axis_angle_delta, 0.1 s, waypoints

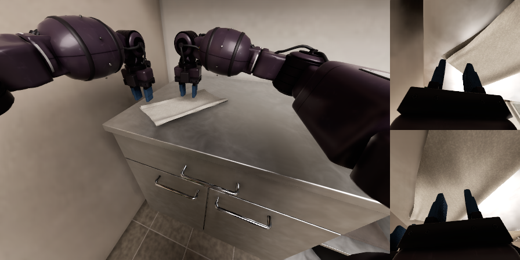R 834 -228 951, 2 -1 -100, -64 -77 0, 38. L 867 -49 954, 2 -1 -100, -63 -77 -1, 38. Camera 340 -35 1166, 72 -32 -62, -41 -91 0

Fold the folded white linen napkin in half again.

right position: -0.9 1.4 0.0; rotation: 0.07 0.05 1.00 5.1
left position: 0.0 0.0 0.0; rotation: 0.07 0.01 1.00 5.3
